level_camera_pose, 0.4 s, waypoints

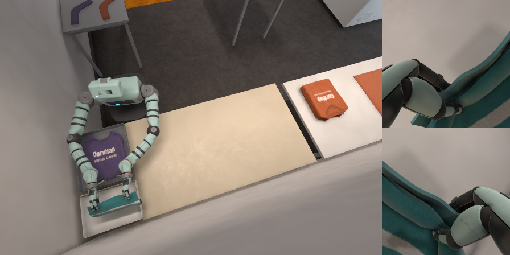R -531 1211 -79, 24 54 -81, 15 -84 -51, 11, tips 14 29 103, 18 53 105, 3 52 104. L -356 1211 -25, 19 54 -82, -12 84 52, 7, tips 13 -24 106, 20 -43 105, 3 -43 105. Base. Camera 1430, 2 94 34, 100 -3 0
R367803230524554419515416449011t500500500i500500500m500500500 L411803244519554418488584552007t500500500i500500500m500500500 B500500500

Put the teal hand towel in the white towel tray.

R367803231524554419515416449000t501512496i499491497m500498499 L411802244519553417489585552000t502476492i497512495m501505497 B513467497
